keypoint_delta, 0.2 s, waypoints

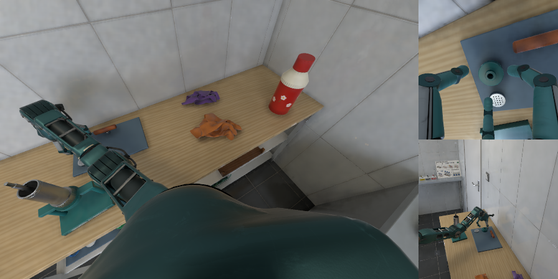R -587 516 330, -14 99 9, 93 17 -32, 77, tips 0 -47 152, 40 23 152, -41 23 152. Base. Camera 587, 0 84 55, 100 0 0

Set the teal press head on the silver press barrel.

R492519505510509493520496489t500500500i500500500m500500500 B500500500
